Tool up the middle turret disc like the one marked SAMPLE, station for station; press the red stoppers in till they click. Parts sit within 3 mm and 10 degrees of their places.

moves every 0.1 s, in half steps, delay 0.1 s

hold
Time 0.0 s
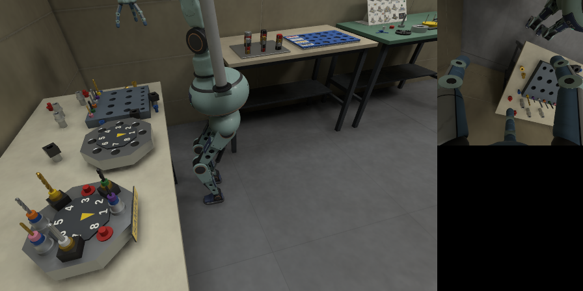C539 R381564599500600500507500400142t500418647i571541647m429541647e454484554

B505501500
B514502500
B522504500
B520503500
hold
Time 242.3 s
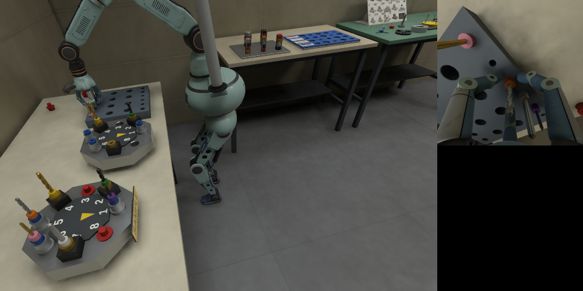C539 R342631498500600500443500583030t500476646i520511646m480512646e404513524

hold
R500502500t500505500i497498500m504498500
R500498500
Ri496498500
Rt500505500i496498500m504497500
Rt500505500i496498500m504498500
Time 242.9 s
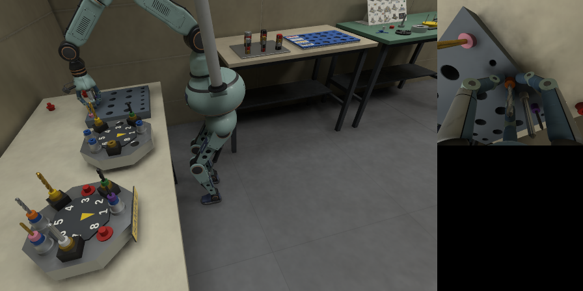C539 R342631498500600500443500582023t500481646i517510646m483510646e404513524

Ri496498500m504498500
Rt500501500i496498500m502499500
R500496500t500499500i498499500m500500499
R500480500t500508496i491495495m510494494
R500460500t500516492i483490489m520488488
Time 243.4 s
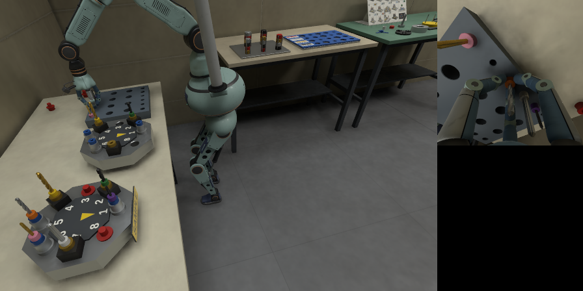C539 R342630498500600500443500582017t500484647i514508647m485509647e405513524

R502446496t500516492i483490489
R504440491
R514434469
R523430445m517489489
R530436426
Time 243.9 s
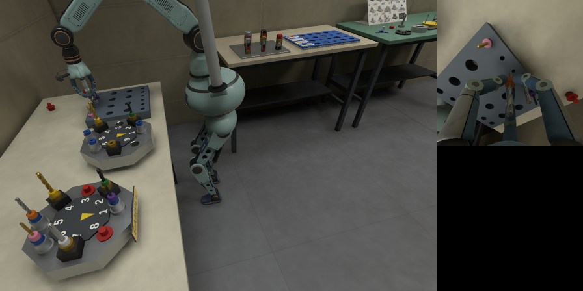C539 R344614493500600500443500582013t500486646i512507646m487508646e411507525

R533446419t500516492i482490489m518488489
R534452412t500515492i483491489m517488489
R537458411t500516492i482490489m518488489
R538460409t500514492i483491489m517488489
R536462409i484491490
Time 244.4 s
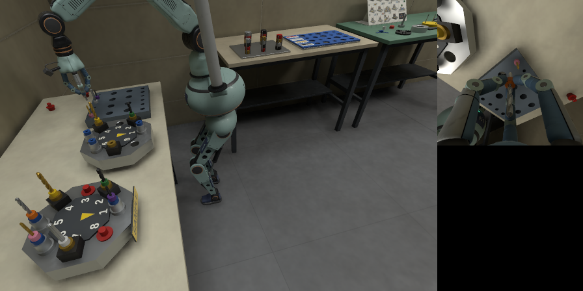C539 R353600470500600500444500583013t500486646i512507646m487508646e418503518

R536464409
R537464407
R539468408t500516492i483490490m518487488
R539474406t500515493i485491491m517487489
R538484405
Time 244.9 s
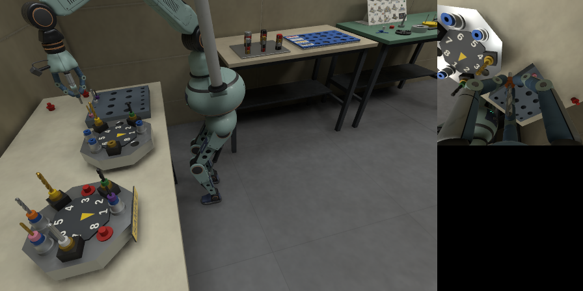C539 R364590445500600500444500583012t500486646i512507645m487508646e422506507

R538498405
R534524412t500516491i483491489m518487488
R529548428
R518556456t500518490i481489488m521485486
R507552479t500517491i483490489m519486487
